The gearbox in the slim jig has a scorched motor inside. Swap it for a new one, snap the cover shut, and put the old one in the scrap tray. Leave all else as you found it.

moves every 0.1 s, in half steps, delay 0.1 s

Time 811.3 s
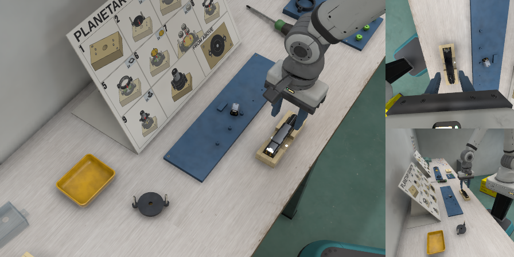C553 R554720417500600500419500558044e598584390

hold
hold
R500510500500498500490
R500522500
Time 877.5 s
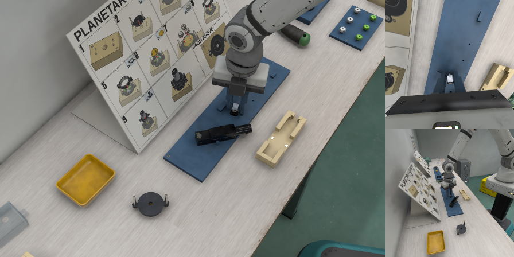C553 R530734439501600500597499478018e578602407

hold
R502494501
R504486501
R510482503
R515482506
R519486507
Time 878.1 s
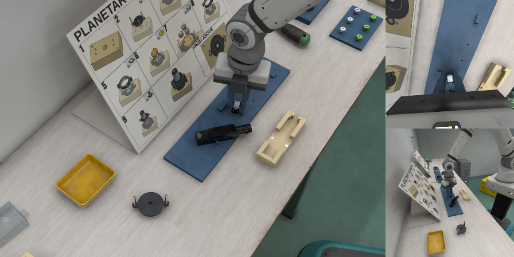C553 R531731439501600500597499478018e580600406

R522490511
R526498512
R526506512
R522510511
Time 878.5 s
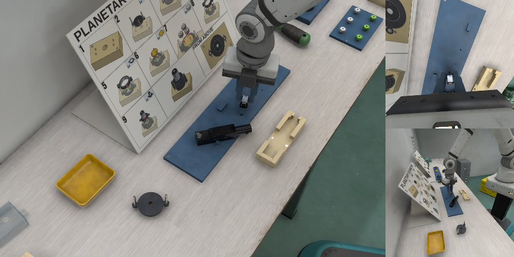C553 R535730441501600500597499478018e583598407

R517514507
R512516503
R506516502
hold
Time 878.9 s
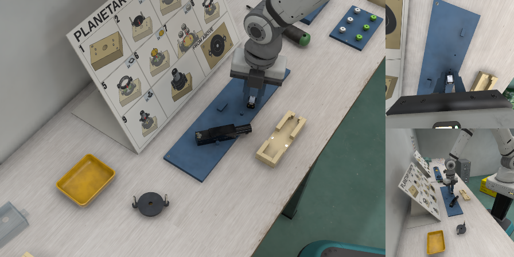C553 R539733443501600500597499478018e583599409

hold
hold
R500500500
R500500500500500500511
hold
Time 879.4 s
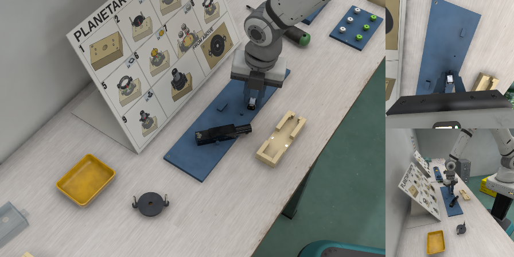C553 R539734443501600500597499478018e583600409

hold
hold
R500498500
R500492500
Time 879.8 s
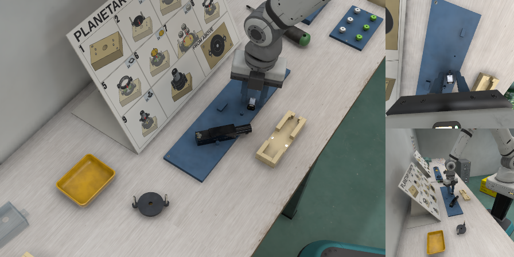C553 R539734443501600500597499478029e583599409

R500484500
R500488500
R500496500
hold
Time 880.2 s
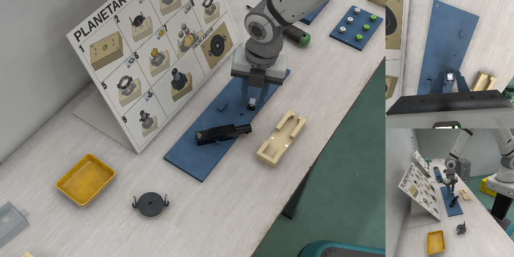C553 R539732443501600500597499478029e584598408

hold
R499488498500514500505
R493478494500528500500
R487472488500532500500
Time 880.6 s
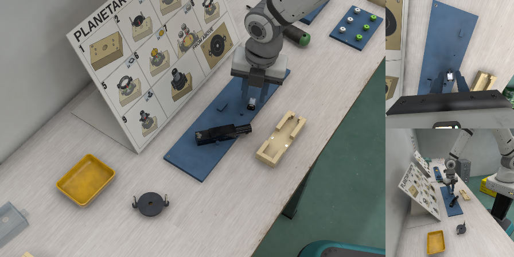C553 R539730443501600500596499471029e584597407

R479474479500532500500
R472478473500532500500
R466482467500530500500
R461486464500530500500
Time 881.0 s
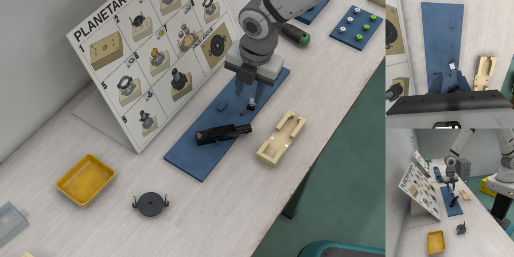C553 R534725438501600500586499448034e584595402

R459488463500532500500
R457492461500532500500
R455494460500530500500
R457496461500530500500
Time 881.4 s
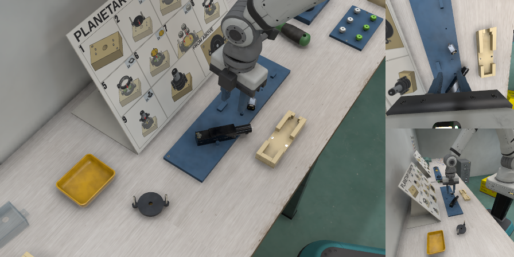C553 R525722430501600500571499429034e580596398

R459500461500532500500
R461504462500532500500
R463508464500530500500
R467512470499530502500
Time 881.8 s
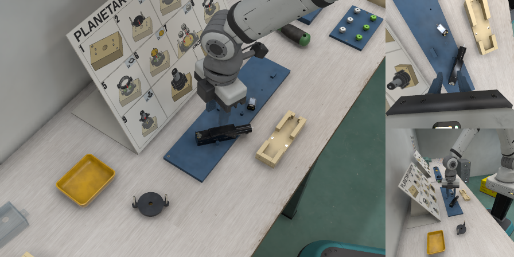C553 R517723422502600500554499416034e576598395

R474518476499532502500
R482520484500532500500
R489520488500528500500
R495514494500518500500
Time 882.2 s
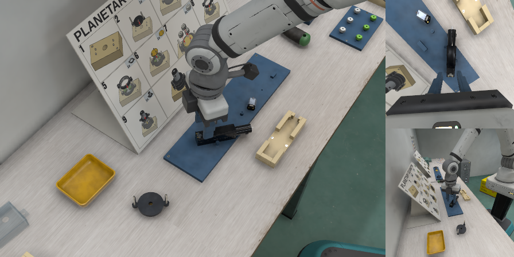C553 R511727416501600500530499405034e571602393

R498504499
hold
hold
R502510501500500500496
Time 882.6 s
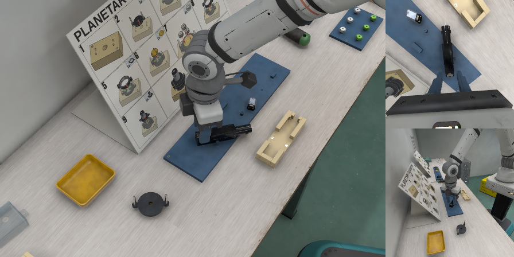C553 R510728416501600500525499403034e570602393

R502520501500500500494
R500522500
R500516500
hold
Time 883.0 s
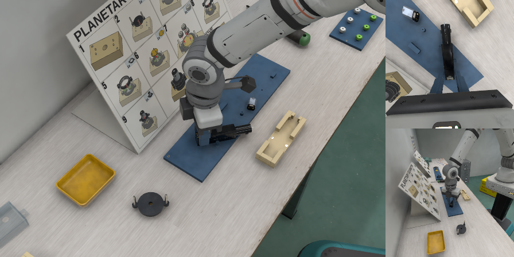C553 R510732416502600500525499403028e568604393

R500502500
R500500500500500500472
hold
hold
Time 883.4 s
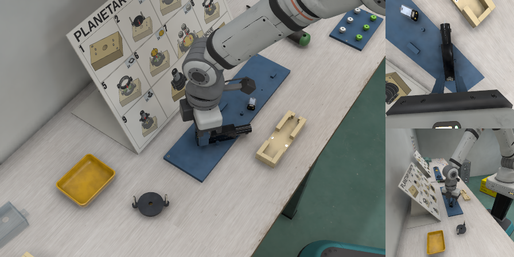C553 R510732416502600500525499403022e568604394

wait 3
R500492500
R502484501
R502476501
R502472499500498500500
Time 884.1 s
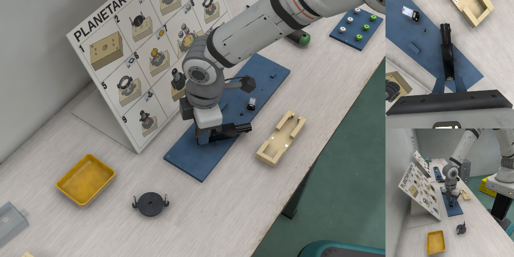C553 R511730416501600500525499403022e570603393

R509474498501494498500
R520480497504490495500
R532484497504488493500
R541488495506488495500
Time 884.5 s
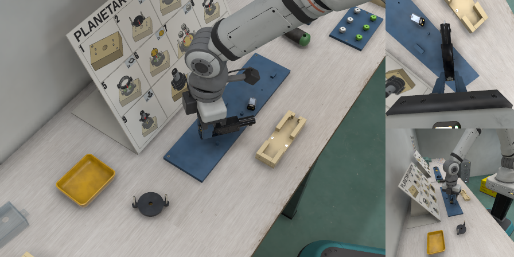C553 R514725416504600501530500405022e573599391

R549490496506488495500
R556492493506488495500
R559494492504486493500
R562496493504486493500
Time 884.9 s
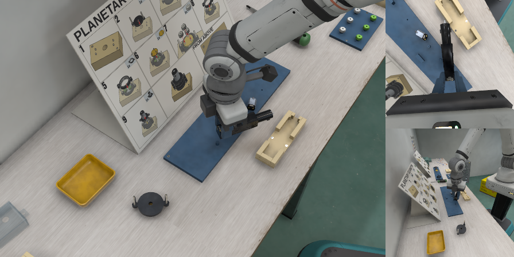C553 R525723415506600506539503408022e579594389

R564500494506488495500
R564502494506488495500
R560502494504488493500
R556506493504488493500
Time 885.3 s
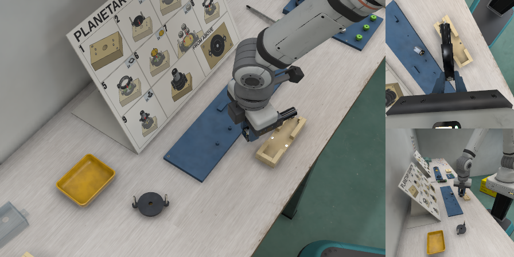C553 R539723413510599510549504413022e585590387

R551510496506488495500
R544514498506488495500
R533518501506488493500
R520518502504488495500
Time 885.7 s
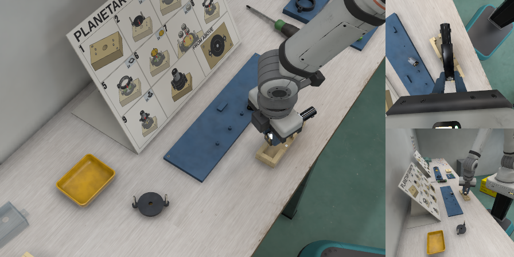C553 R549726412513598515557505418022e586589386

R510512501503492497500
hold
hold
R500498500
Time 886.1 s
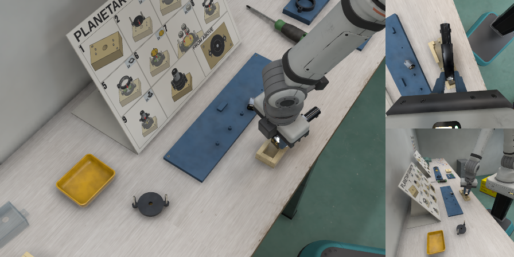C553 R551728413514597518561506421022e585589386

hold
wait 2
R500508500
R501516502
R501516502
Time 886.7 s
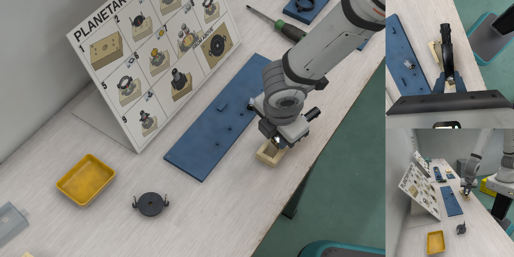C553 R551729413514597518560506421022e584590387

R502512501
R497508495
R492504491
R492502491498502501500
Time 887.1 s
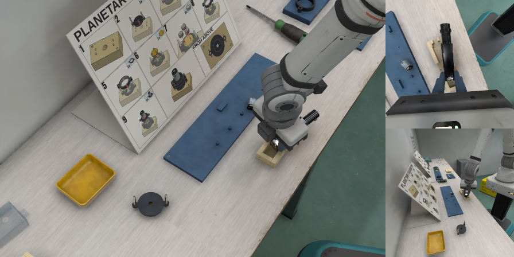C553 R550732413514597518561506421022e582591387

R494500492498504501500
R494500492497506503500
hold
hold
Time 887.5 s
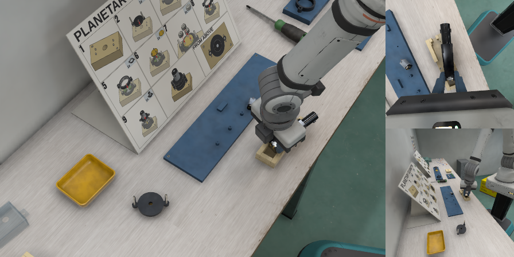C553 R550732412514597517559506419022e582592387

R492500491496504505500
R492500491496506505500
R491498489496508505500
R489496488
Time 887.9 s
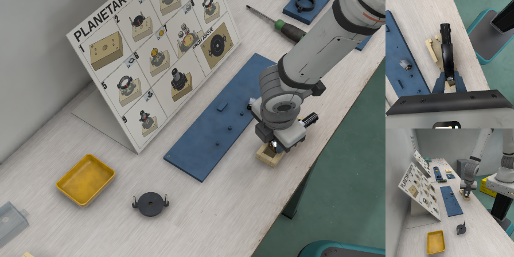C553 R550732412514598517558506418022e582592387

R489494486496506507500
R489490486
R489488486
R487486486
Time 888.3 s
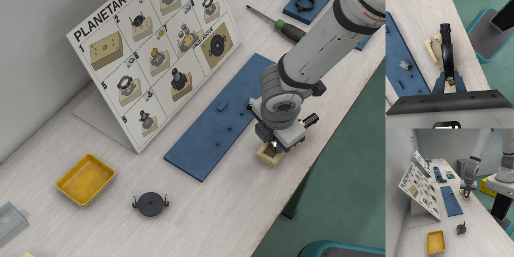C553 R550732412513598516557506418022e582591387

R488482484
R488480484
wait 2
R488478484
hold
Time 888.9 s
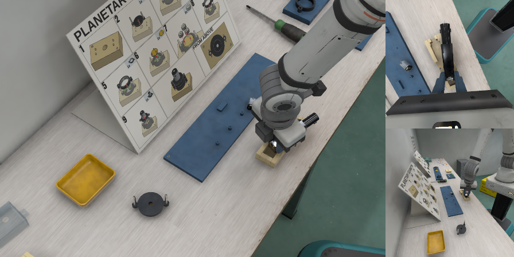C553 R550731412513598516557506418022e583591387

R486476483498506506500
hold
R486476485496506507500
hold
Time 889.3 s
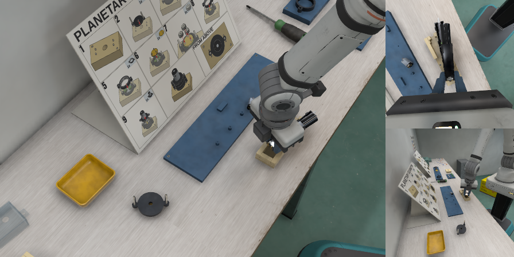C553 R548728410511598515554507416022e585589386

hold
hold
R501492498
R499484498
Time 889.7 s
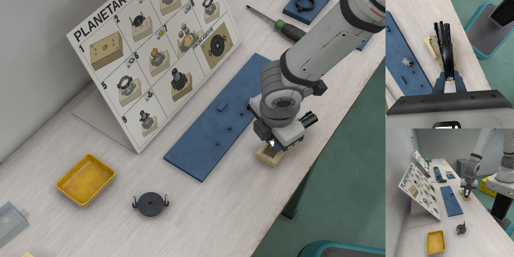C553 R548728410511598515554507416022e586589386

R493476490498494501500
R489474482496490501500
R483476474496488501500
R472480467493488502500
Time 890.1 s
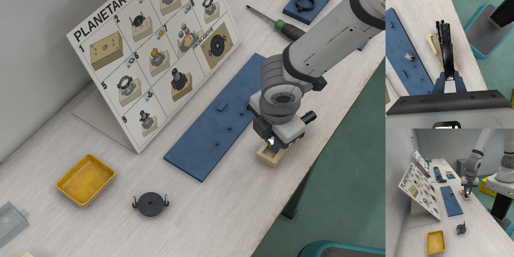C553 R546723406509599513559505420022e589587383

R464482458493488502500
R462488451495486503500
R460496445495486503500
R456502443493488502500
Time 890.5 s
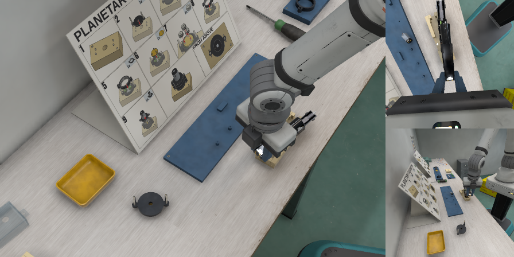C553 R537720396506599510567503426022e588587378

R455512445493488502500
R457520446493488502500
R463530450493488502500
R467538457493488502500
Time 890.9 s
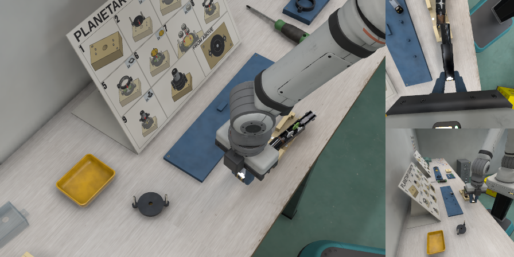C553 R528725384505600506573500432022e580591374

R473542469494488505500
R483544478494486505500
R491540487493486502500
R495534494493488502500
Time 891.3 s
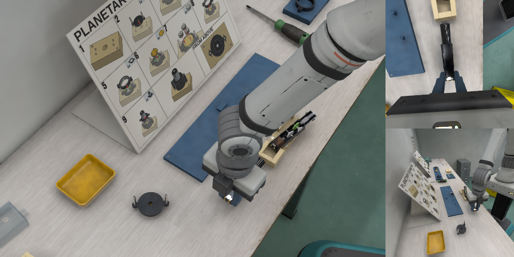C553 R524734379502600502580499440022e572597373

R499524498
R501514498
R501506498
hold
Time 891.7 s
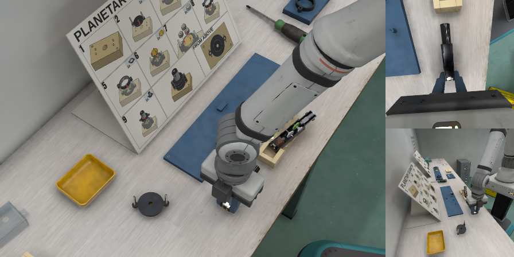C553 R523738378501600500582499442022e570599374

hold
hold
R500500500500500500515
R500500500500500500511
hold
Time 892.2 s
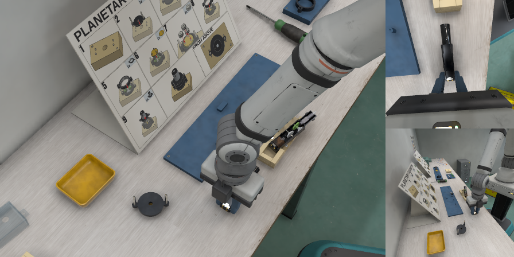C553 R523738378501600500582499442032e570599374

hold
R500492500
R500478500
R500476500
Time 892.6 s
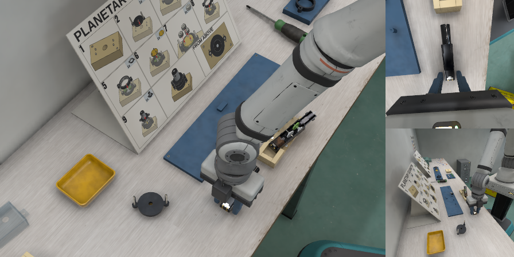C553 R523736378501600500582499442033e571597374

R502486501500500500504
hold
R500500500
hold
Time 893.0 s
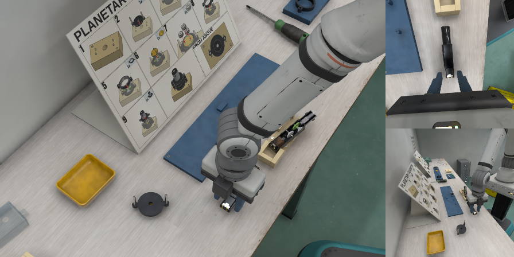C553 R523734378501600500582499442037e572596374

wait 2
R505484506502504499500
R509468511503508497500
R521462523504508495500
R529466536506508495500
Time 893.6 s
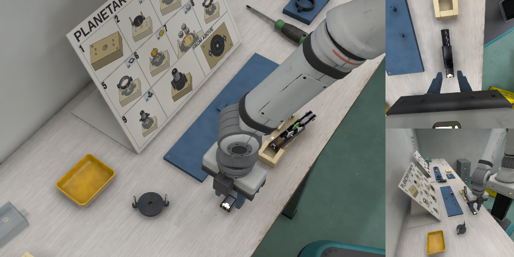C553 R525730380503600501579498439037e577593374

R538470549506508495500
R546474555504510495500
R551480561504510493500
R550484565506508493500
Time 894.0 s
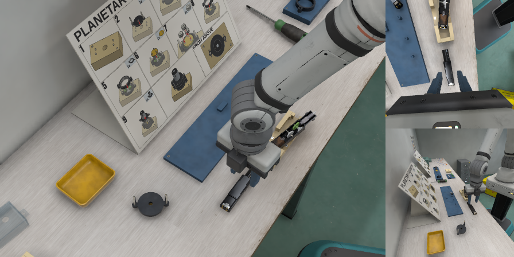C553 R534724391507600504575498434037e584589379

R554490566506508495500
R554496566506508495500
R552502563506508493500
R549508560506510493500
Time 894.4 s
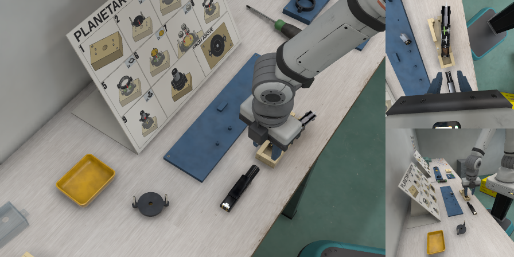C553 R546722406511599507571497429037e590587384

R545514553504510495500
R539518545504508495500
R528522533506508495500
R521524521506508495500
